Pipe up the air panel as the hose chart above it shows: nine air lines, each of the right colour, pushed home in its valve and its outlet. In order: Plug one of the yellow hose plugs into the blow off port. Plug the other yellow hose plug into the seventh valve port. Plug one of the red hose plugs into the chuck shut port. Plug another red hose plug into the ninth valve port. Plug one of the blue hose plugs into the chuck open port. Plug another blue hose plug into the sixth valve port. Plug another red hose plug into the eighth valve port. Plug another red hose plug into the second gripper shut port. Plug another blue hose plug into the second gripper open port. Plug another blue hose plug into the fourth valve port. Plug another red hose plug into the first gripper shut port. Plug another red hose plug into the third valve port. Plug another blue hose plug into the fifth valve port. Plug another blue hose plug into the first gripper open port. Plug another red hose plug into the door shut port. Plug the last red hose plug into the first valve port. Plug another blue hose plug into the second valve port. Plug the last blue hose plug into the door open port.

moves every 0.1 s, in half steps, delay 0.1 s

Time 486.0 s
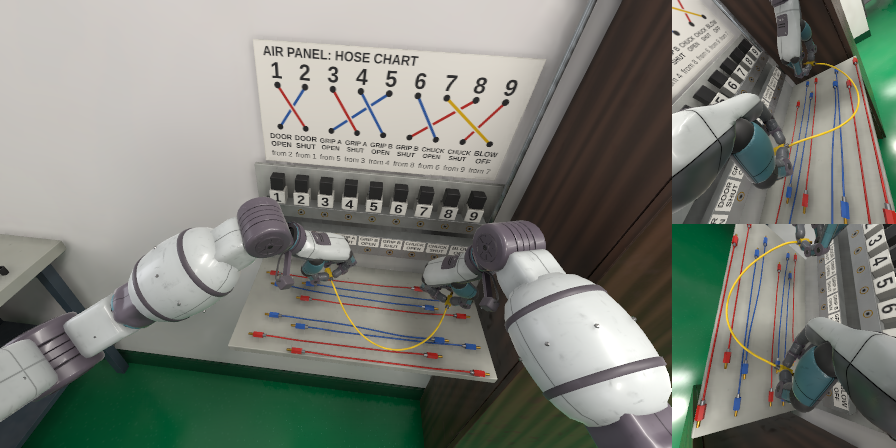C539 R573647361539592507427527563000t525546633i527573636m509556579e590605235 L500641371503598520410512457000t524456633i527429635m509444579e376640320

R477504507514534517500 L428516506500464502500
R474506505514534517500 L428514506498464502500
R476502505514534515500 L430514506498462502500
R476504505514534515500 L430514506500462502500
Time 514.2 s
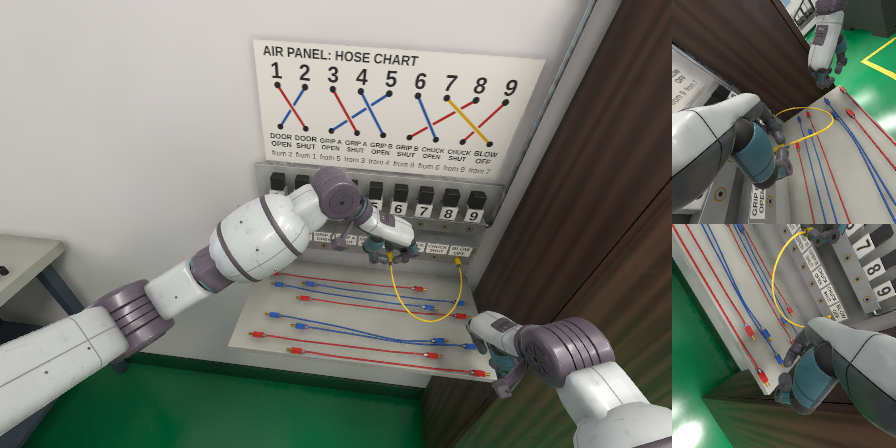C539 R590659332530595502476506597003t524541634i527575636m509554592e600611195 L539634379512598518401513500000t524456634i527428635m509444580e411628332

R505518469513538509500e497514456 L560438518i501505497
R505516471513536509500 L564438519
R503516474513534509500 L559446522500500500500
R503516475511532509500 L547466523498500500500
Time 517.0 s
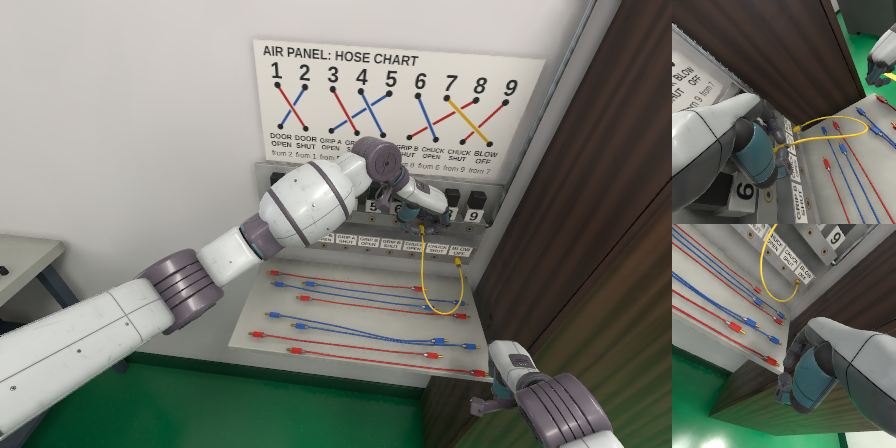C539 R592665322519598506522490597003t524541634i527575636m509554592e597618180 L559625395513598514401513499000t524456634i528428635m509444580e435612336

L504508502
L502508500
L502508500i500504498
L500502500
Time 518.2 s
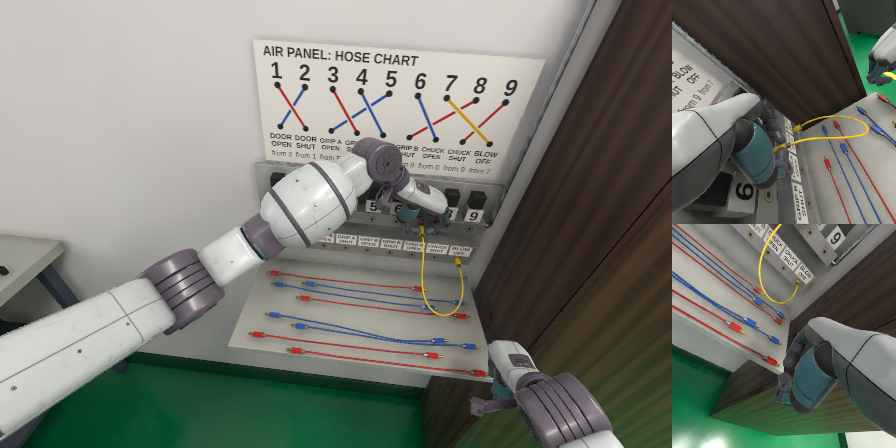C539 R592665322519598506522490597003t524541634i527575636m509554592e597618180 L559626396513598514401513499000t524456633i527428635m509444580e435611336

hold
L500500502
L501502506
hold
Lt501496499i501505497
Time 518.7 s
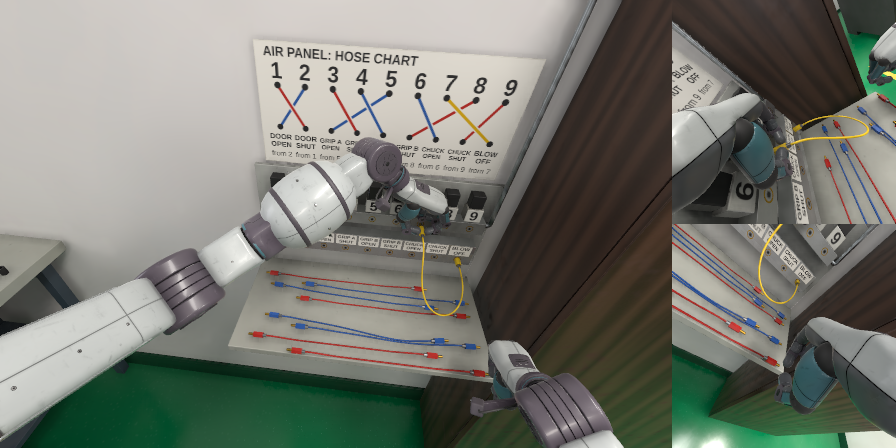C539 R592665322519598506522490597003t524541634i527575636m509554592e597618180 L559626396513598514401513499000t524456633i527428635m509444580e436611336

Lt501497499
hold
hold
Lt500497499
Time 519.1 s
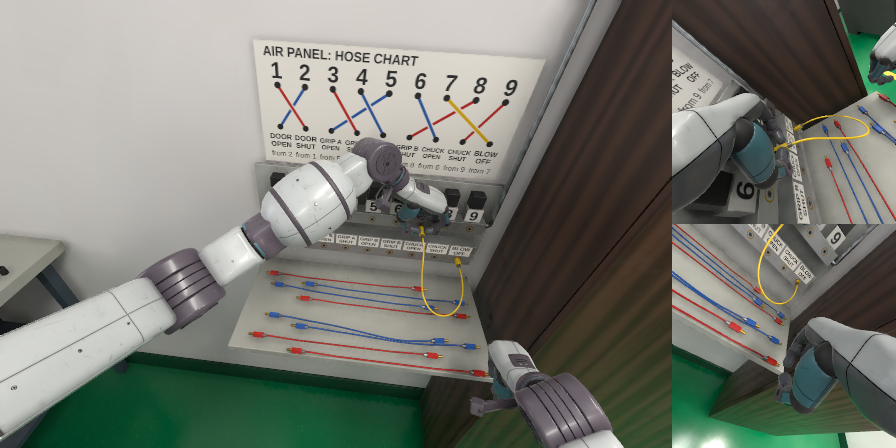C539 R592665322519598506522490597003t524541634i527575636m509554592e597618180 L559626396513598514401513499000t524456633i527428635m509444580e436611336

hold
hold
L500498502502500500500t500494498i501506496
L499498506508500499500t501493497i502508495
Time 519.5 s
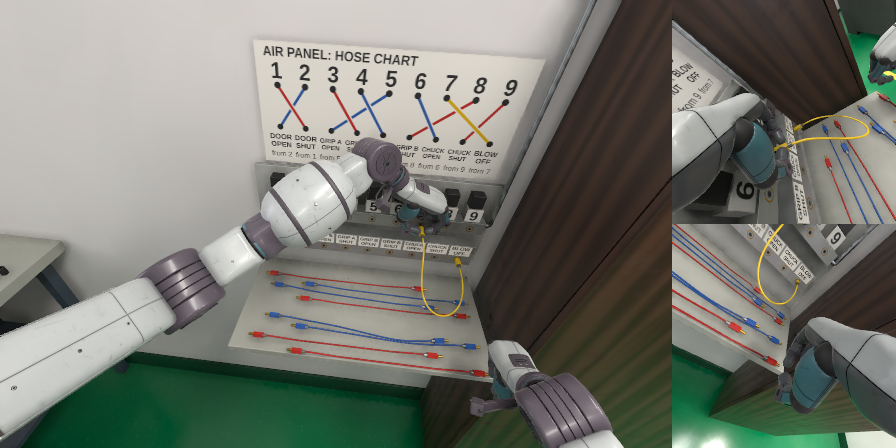C539 R592665322519598506522490597003t524541634i527575636m509554592e597618180 L559626396513598514401513499000t524456633i527429635m509444580e436611336

L499494510516498498500
L495490511526498497500t501491496i502510494m500500499
L495488509534496496500t500492497i501509495
L493490509536496496500t499491496i501510495
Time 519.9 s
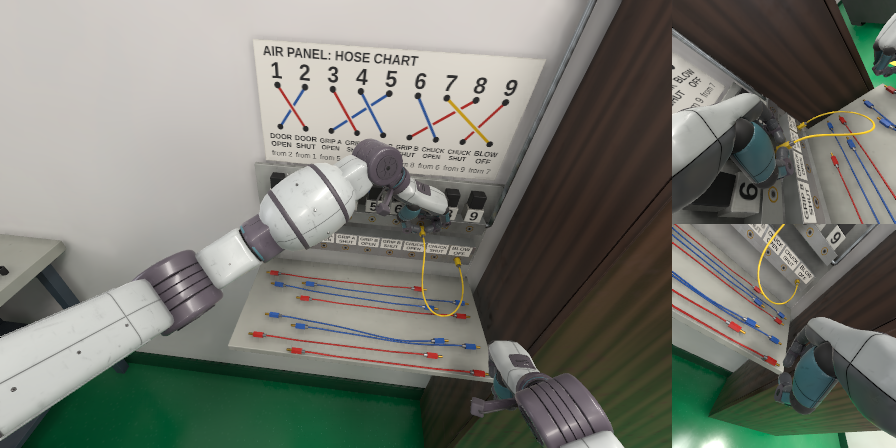C539 R592665322519598506522490597003t524541634i527575636m509554592e597618180 L559625398514596524401514500000t526456633i528429635m509444580e433613336

L495490509528496497500t499489495i502512493
Lt500487494i503513492
Lt500486493i503515491
Lt501484492i504516490
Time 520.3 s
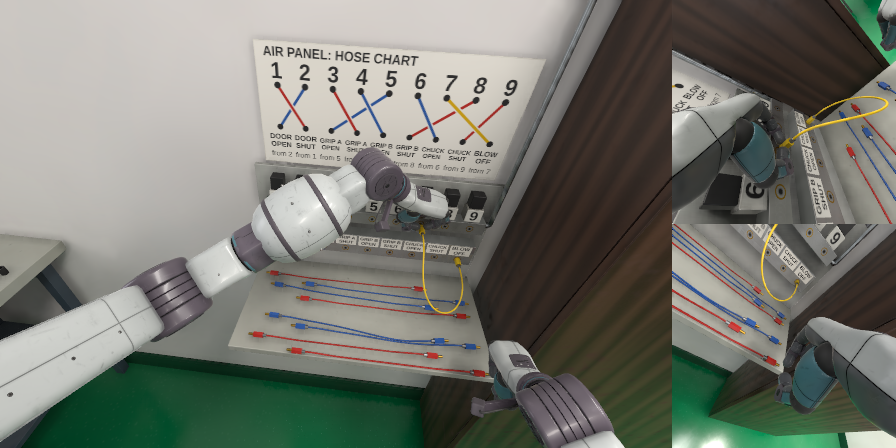C539 R592665322519598506522489597003t524541634i527575636m509554592e597618180 L559623399514590542401516500000t525455634i527429635m509444579e429616336

L498500502500500500500
hold
hold
hold
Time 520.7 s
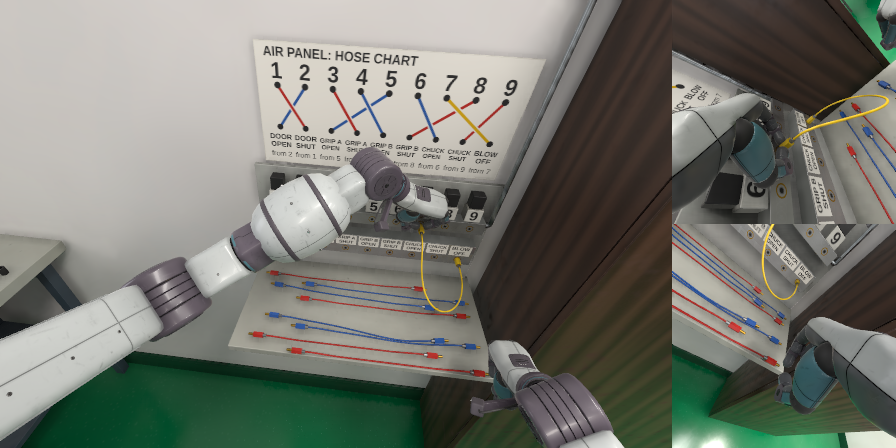C539 R592665322519598506522490597003t524541634i527575636m509554592e597618180 L559623399514589542401516501000t525455634i527429635m509444579e429616336

hold
hold
L501500506
L501500508
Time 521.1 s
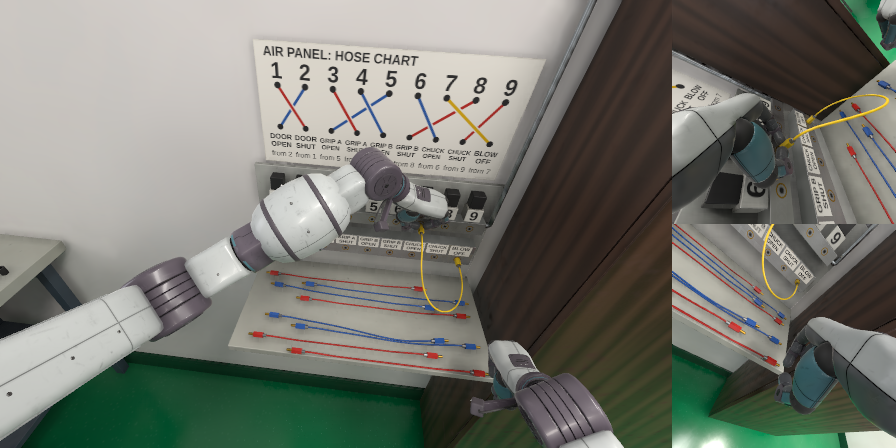C539 R592665322519598506522490597003t524541634i527575636m509554592e597618180 L559623399514589542401516501000t525455633i527429635m509444579e429616336

L501500510
L501500512
hold
hold
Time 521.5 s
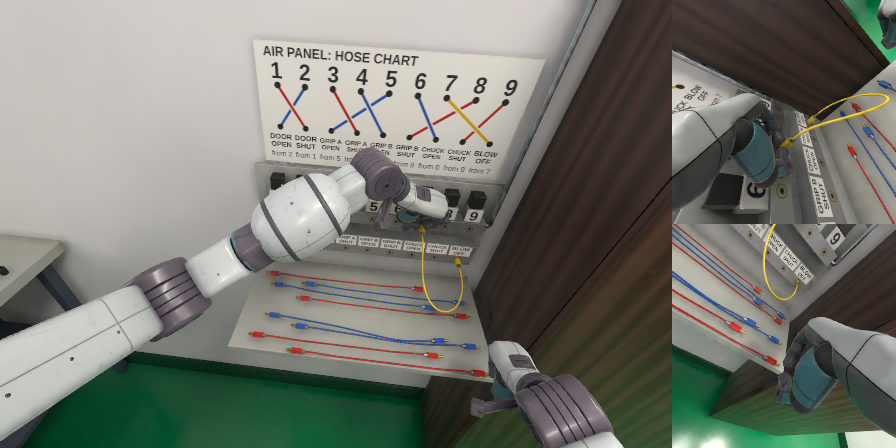C539 R591665322519598506522489597003t524541634i527575636m509554592e597618180 L559623400515589543401516501000t525455634i527429635m509445578e429616336

L498500504
L498500498t500488494i502513492
L498500496t500489495i502512493
Lt500490495i502511493
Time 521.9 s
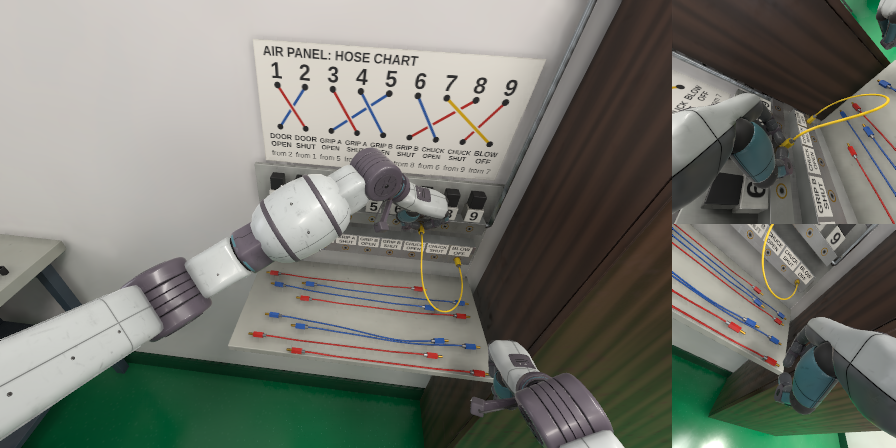C539 R592665322519598506522490597003t524541634i527575636m509554592e597618180 L559623399515589543401516501000t524455634i527429635m509445579e429616336

L500500498t501491496i502510494
Lt501492496
Li502509494
hold
Li502509495
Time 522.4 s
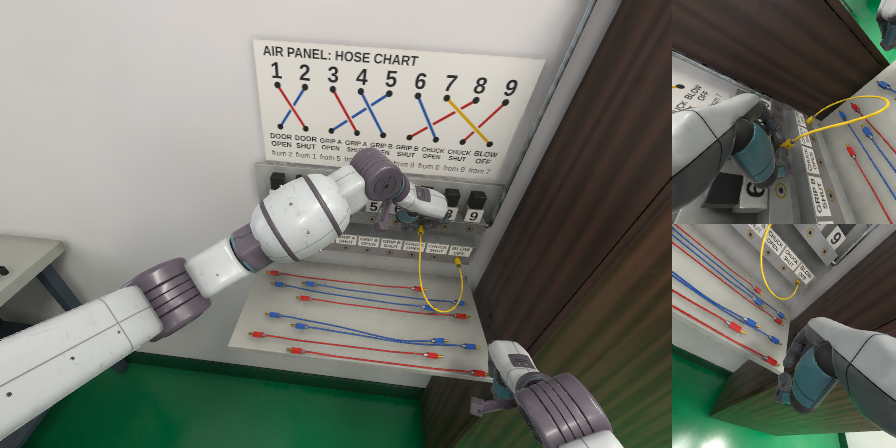C539 R592665322519598506522490597003t524541634i527575636m509554592e597618180 L559624399514590542401516500000t524455634i527429635m509444579e429616336

L500498496498500500500t501493497i502508495
L499492490494500501500
L498486480490502501500
L499478470484502502500
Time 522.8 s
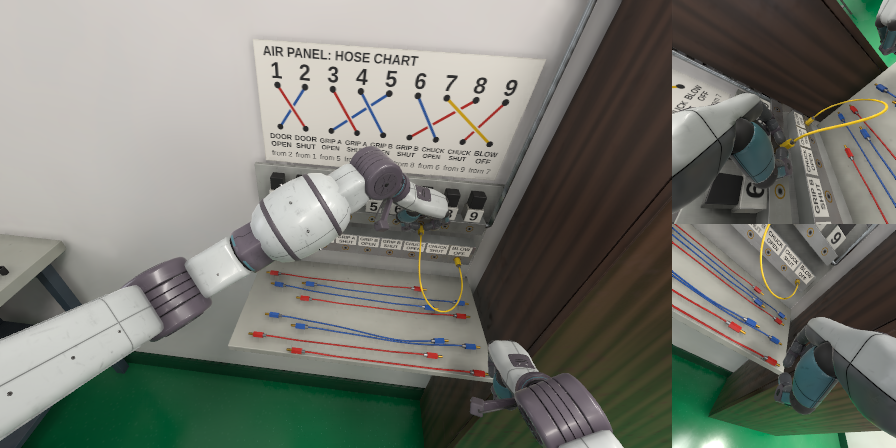C539 R592665322519598506522490597003t524541634i527575636m509554592e597618180 L558623398514591540401516500000t524455634i528429635m509444579e429616336

L498474460478502502500
L495470456476502503500
L495472452478502502500
L494478444480502502500
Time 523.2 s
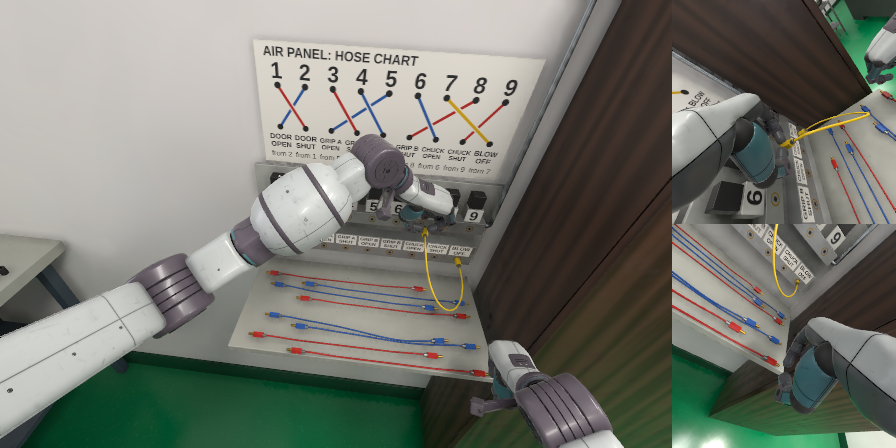C539 R592665322519598506522490597003t524541634i527575636m509554592e597618180 L558618389514595526401514500000t524455633i528429635m509444579e430614336

L493484432486502502500
L489492421492500501500e483518496
L490496411496500500500
L490500405
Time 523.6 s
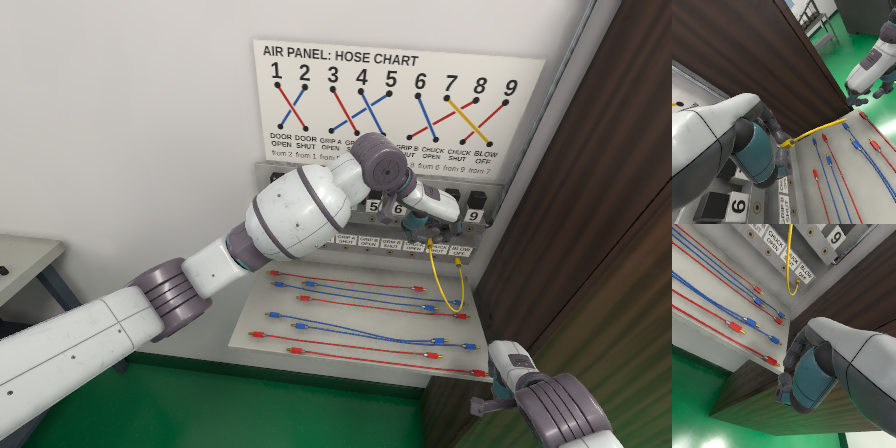C539 R592665322519598506522490597003t524541634i527575636m509554592e597618180 L556615374513597519401514499000t524455633i528429635m509444579e429617335

L490502409498498500500
L489504417498496502500
L489508435498488502500
L487516457498478500500
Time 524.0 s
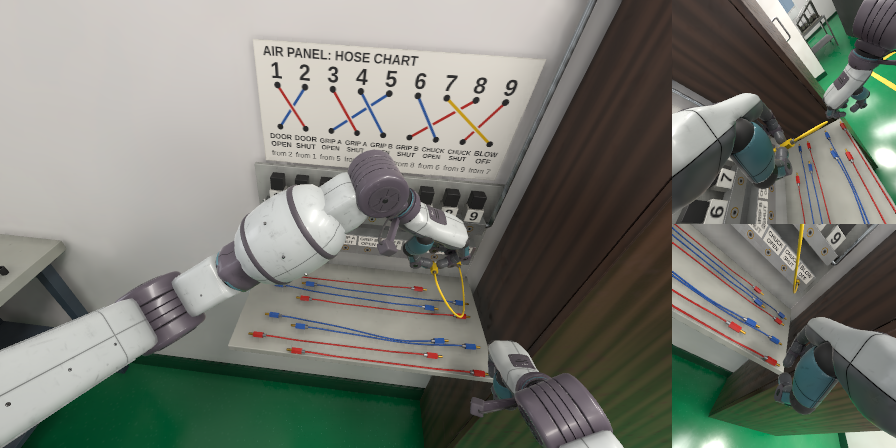C539 R592665322519598506522490597003t524541634i527575636m509554592e597618180 L553615356513597519401513497000t524455633i528429635m509444579e425623333

L483524476498468500500
L483526490498462500500
L483526496498460500500
L486526498500460500500
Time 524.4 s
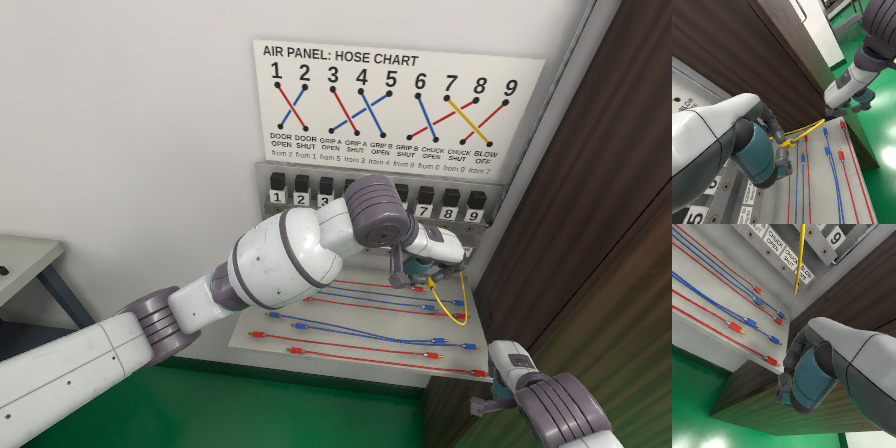C539 R591665322519598506522490597003t524541634i527575636m509554592e597618180 L550620351508598520405514473000t524455633i528429635m509444579e424629329

L485528496500460502500
L485526496500460502500
L483526496500460502500
L483526496500460502500
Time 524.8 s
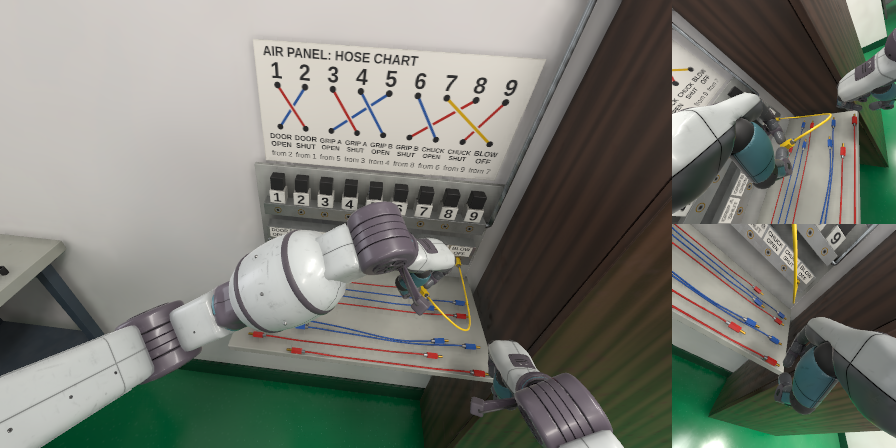C539 R592665322519598506522490597003t524541634i527575636m509554592e597618180 L546625351502598520416513447000t524455633i528429635m509444579e424634325

L484528498500460502500
L485528496500460502500e513512487
L485528496500460502500e504492504
L484524498500460502500e507488507
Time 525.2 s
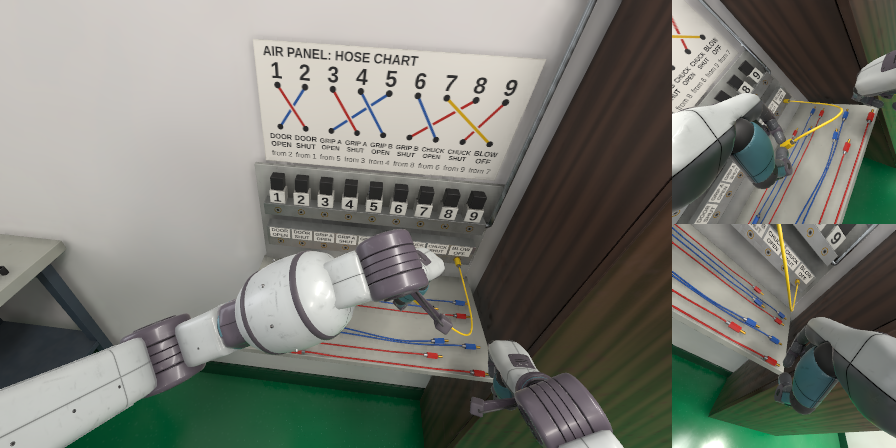C539 R592665322519598506522490597003t524541634i527575636m509554592e597618180 L543631350496598519434512426000t524455633i528429635m509444579e427638321

L482526500500458502500e514500496
L483530496500458500500
L485528496500460502500
L485526496500460502500
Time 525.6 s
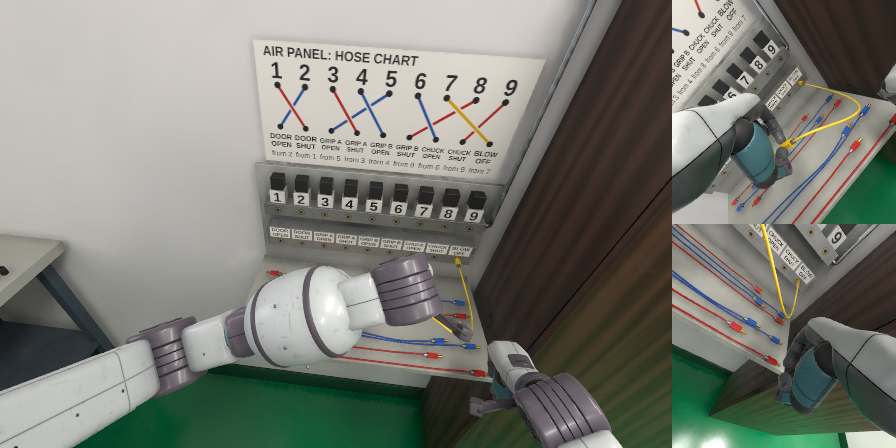C539 R591665322519598506522490597003t524541634i527575636m509554592e597618180 L539636350492598517459512410000t524455633i528429635m509444579e429638321

L486526498498462502500
L488524499500466502500e535532454
L490520499500470502500e561568397
L487524495500468502500e580584352
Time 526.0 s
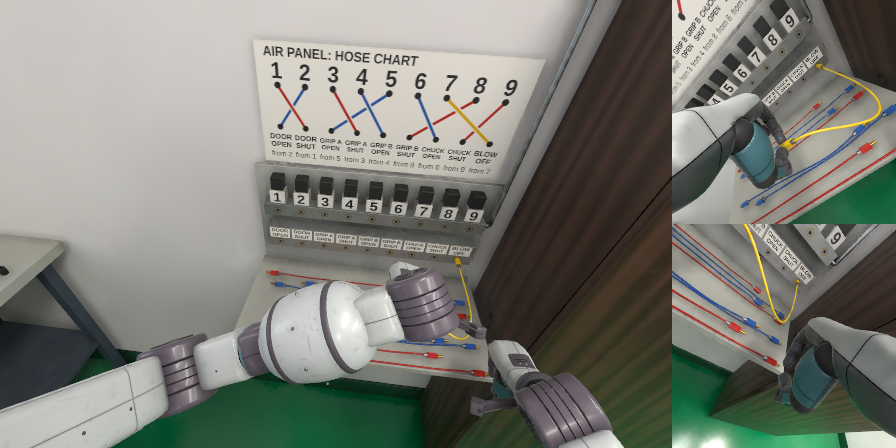C539 R592665322519598506522490597003t524541634i527575636m509554592e597618180 L536641349487598514483512402000t524455633i528429635m509444579e435642315

L483530494500462504500e582568350
L483530494500460504500e574542371
L481532496500460504500e567524392
L482532498502460504500e558512409
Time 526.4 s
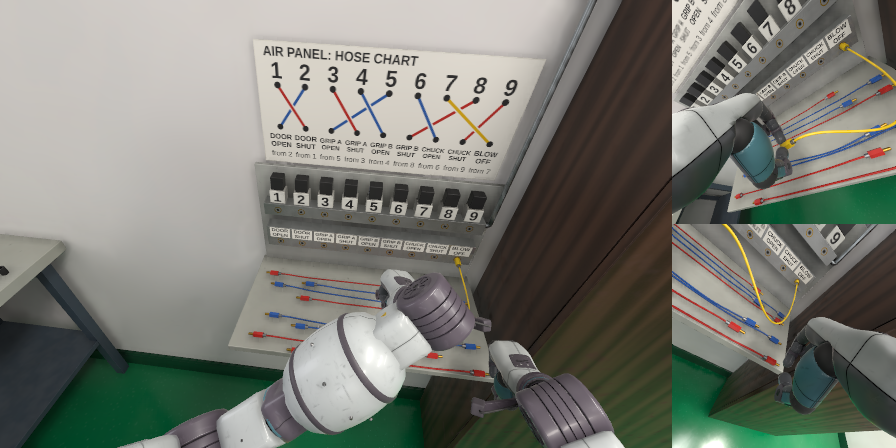C539 R592665322519598506522490597003t524541634i527575636m509554592e597618180 L532646348485599508510509401000t524455633i528429635m509444579e450655286

L484530500502460504500e554504424
L487534509500466504500t502493497e537496454
R500500500 L492542523500474504500e519494488
L499548544502484502500e491492531
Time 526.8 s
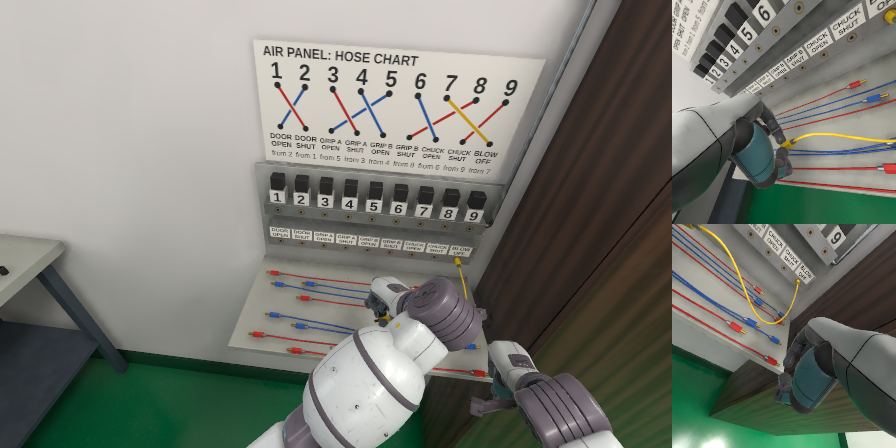C539 R592665322519598506522490597003t524541634i527575636m509554592e597618180 L529652349482598503535509407000t524455633i528429635m509444579e461657271

L503558560e469490566
L504558570500498500500e459484583
L506560570e463480581
L506556558e469484564
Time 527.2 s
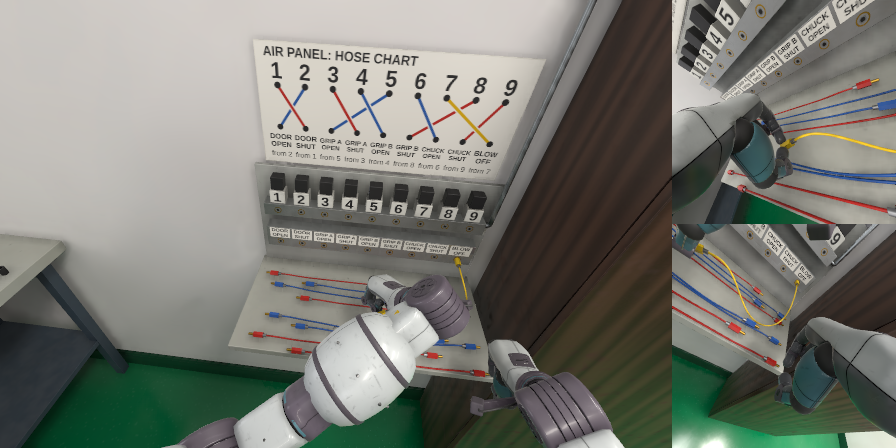C539 R591665322519598506522489597003t524541634i527575636m509554592e597618180 L530664361481598503540511409000t524455633i528429635m509444579e457654282

L507550542e473488547
L504542522e476492535
L501536508e475496527
L498528502e478498521
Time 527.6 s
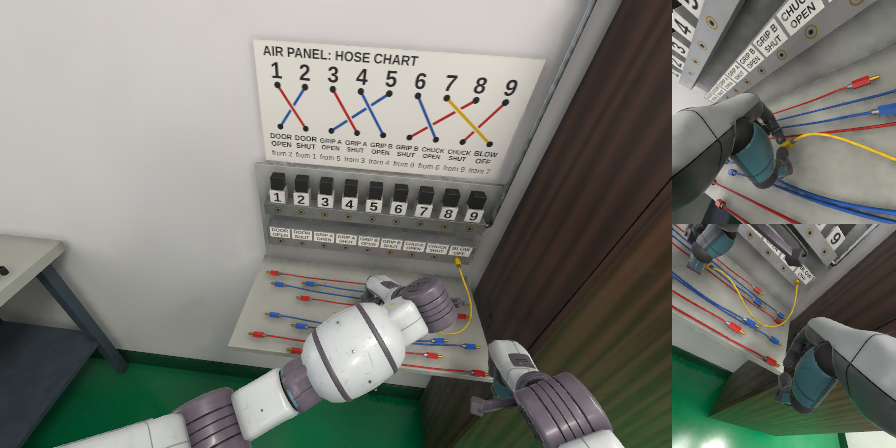C539 R592665322519598506522489597003t524541634i527575636m509554592e597618180 L531674369480598503540511409000t524455633i528429635m509444579e452651293

L500518500e484498516
Le491498511
L502506500
L502502500
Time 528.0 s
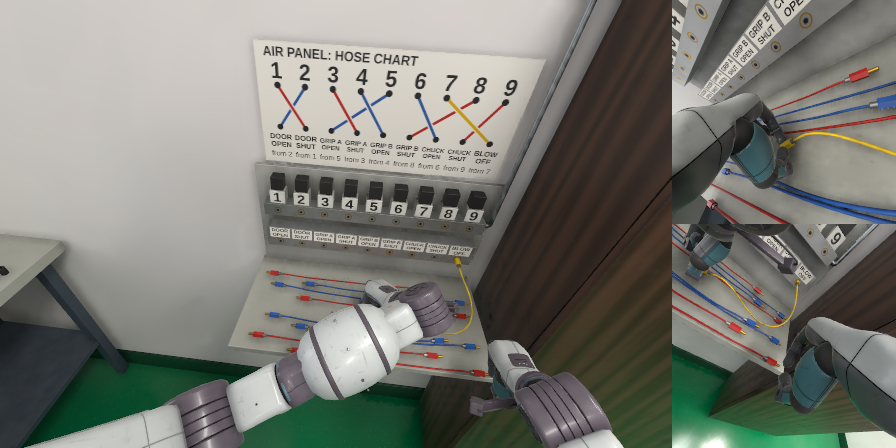C539 R591665322519598506522490597003t524541634i527575636m509554592e597618180 L531677369481598503540510409000t525455633i528429635m509444579e448650296

hold
hold
Lt502494498i501507496
Lt500498499i500503498
Lt500501500i500499500e493496511
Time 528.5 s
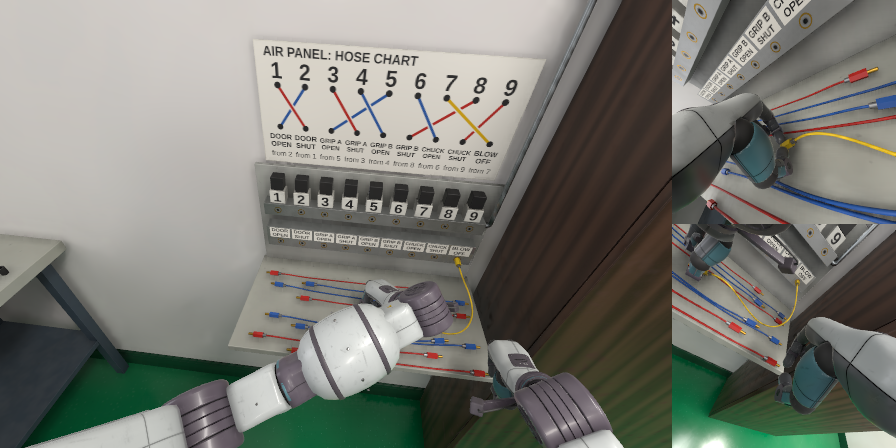C539 R591665322519598506522490597003t524541634i527575636m509554592e597618180 L531677369481598503540510409000t524455633i528429635m509444579e448650296

hold
Lt500501500i500499500
Lt500502500i500499500
Lt500503500i500497500
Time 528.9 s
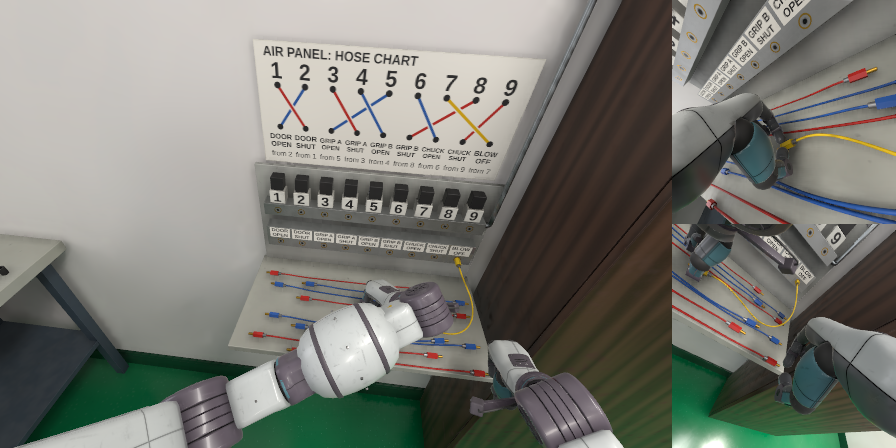C539 R592665322519598506522490597003t524541634i527575636m509554592e597618180 L531677369481598503540510409000t524456633i528427635m509444579e448650298

Lt500507501i499493500m500501503
Lt500508500i499492500m500500507
Lt500506500m500500507
Li499498500m500500508
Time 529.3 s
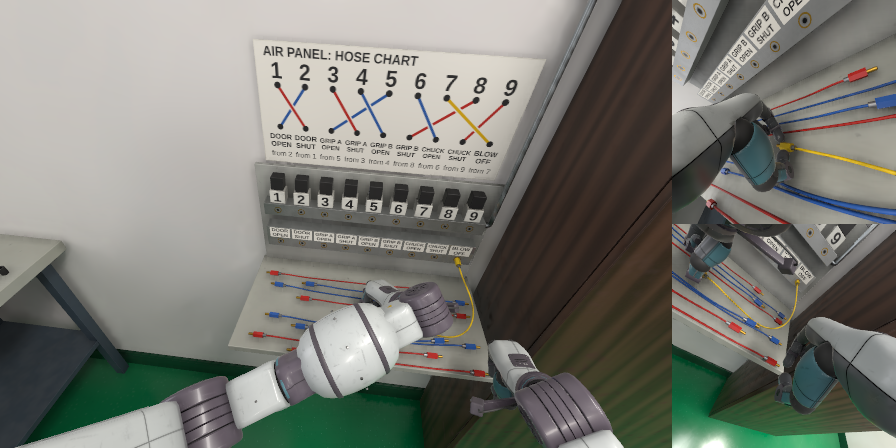C539 R592665322519598506522490597003t524541634i527575636m509554592e597618180 L531677369481598503540510409009t524462634i527421635m509445582e448650298

Lm500500507
Lm500501506
Le495496509
L498500500m500500502
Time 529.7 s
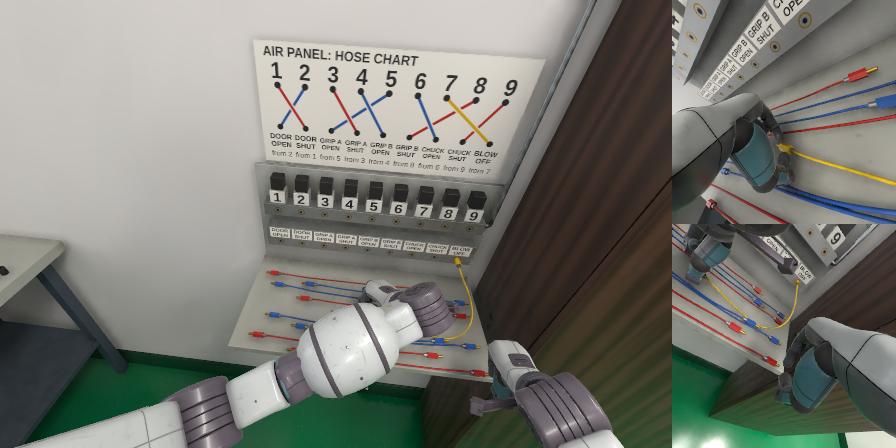C539 R592665322519598506522490597003t524541634i527575636m509554592e597618180 L531677369481598503540510409012t524465633i526419635m509445591e448650298

L498494496e491496511
L497488490
L496478480
L493470473e505514475
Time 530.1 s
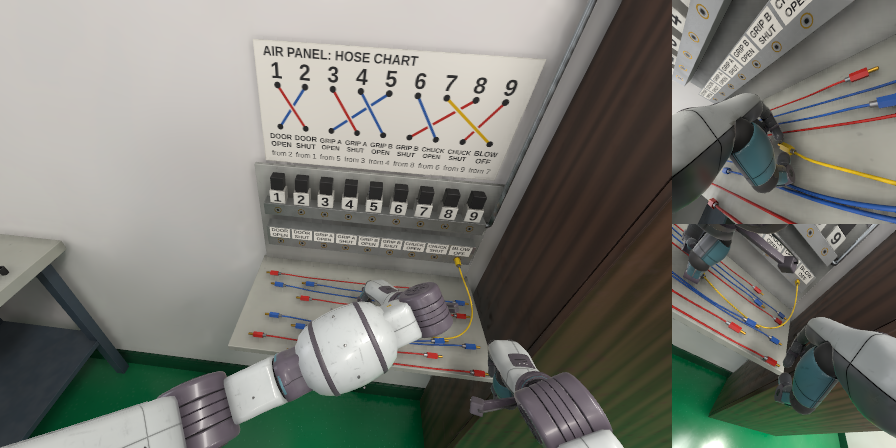C539 R592665322519598506522490597003t524541634i527575636m509554592e597618180 L530676368481598503540510409013t524465633i526419635m509445593e446649300

L493472473e516520458
L495478476e519520456
L497490488e513512472
L500498496e507506487
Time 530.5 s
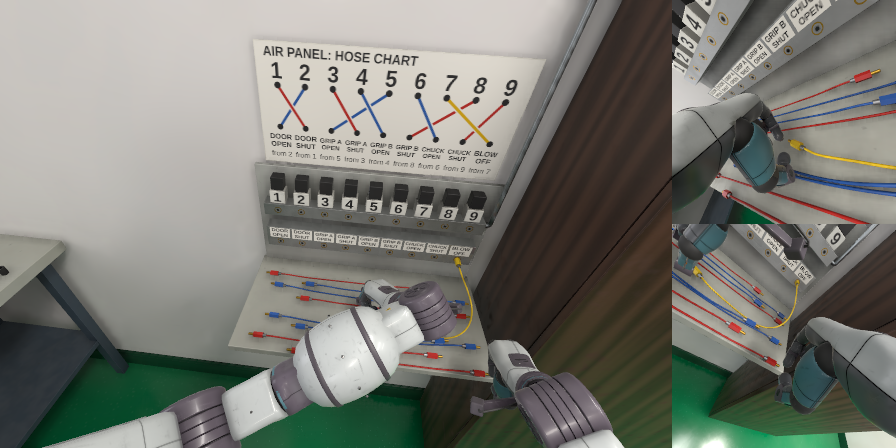C539 R592665322519598506522490597003t524541634i527575636m509554592e597618180 L529671363482598503540510409013t524465633i526419635m509445593e448653293

hold
hold
L500500500500506500500t500499500i500501500e489498509
L502500502500514500500t500495500i500504500e478498519
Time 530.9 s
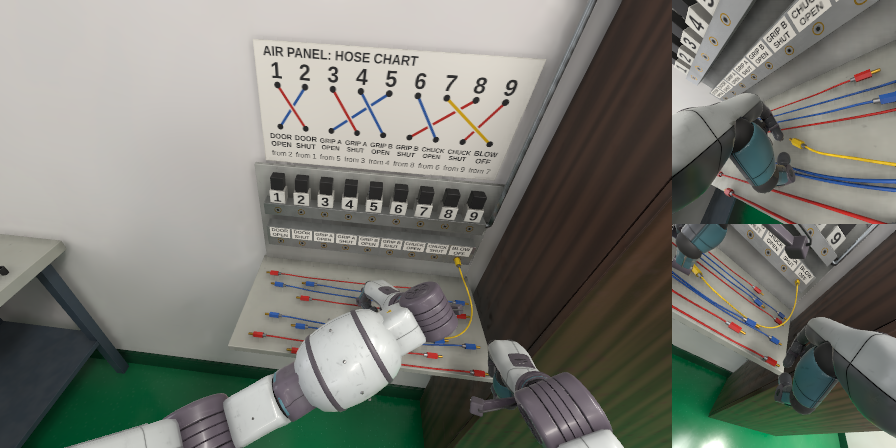C539 R591665322519598506522490597003t524541634i527575636m509554592e597618180 L529671362481598503540510409013t524465633i526419635m509445593e449653292

L504502504500524500500t500498499i500502499e465498530
L507508505498532500500t501496498i501504498m500500497
L509506507498536500500t500499500i500502500m500500501
L509506505498536500500t500502500i500500501m500500501
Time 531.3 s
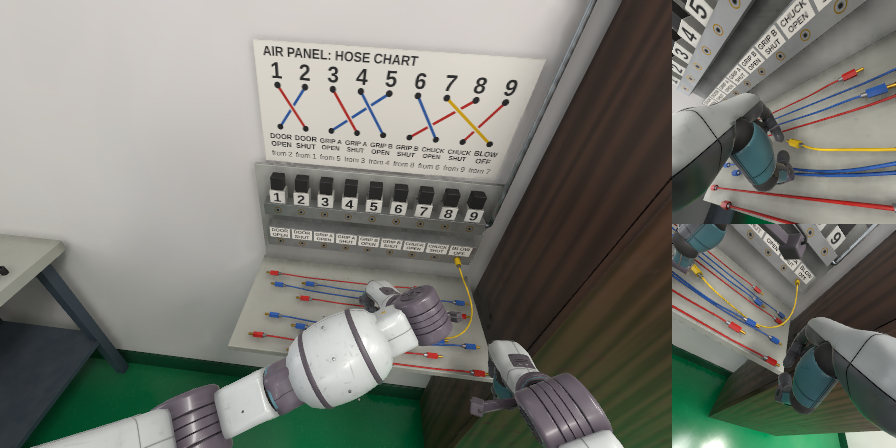C539 R591665322519598506522490597003t524541634i527575636m509554592e597618180 L530671363481598505525510404008t524462633i526422634m509445592e443653296

L508504503498538500500t500499500i500503500m500500499
L509506505498538498500t500499500i500500501m500500501e458506517
L509504505498536498500t500499500i500502499m499500500
L507506507498536498500t500496499i501504499m500500498
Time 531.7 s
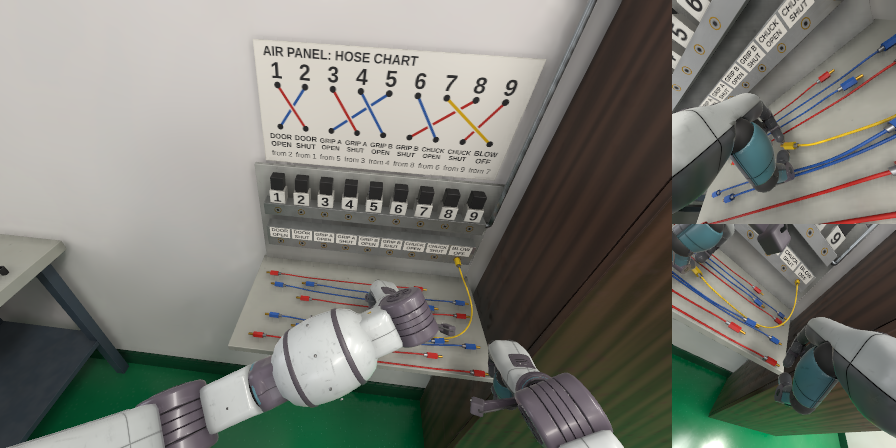C539 R592665322519598506522490597003t524541634i527575636m509554592e597618180 L532672364482598509499509400006t524461632i527424635m509445592e435655299

L507506505498536498500t500499501i500499500m500500501
L505508506498536498500m500500501
L506508503498534498500i499497501
L507510505498530498500
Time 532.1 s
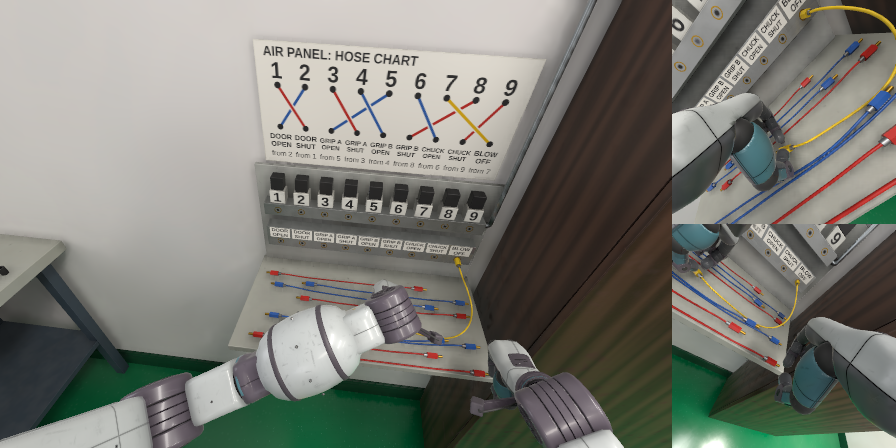C539 R592665322519598506522490597003t524541634i527575636m509554592e597618180 L533673365485598512474508404004t524460633i527424635m509446593e428655302

L504516504498520498500
L500520504498510500500
L500518500500504500500
L500512500
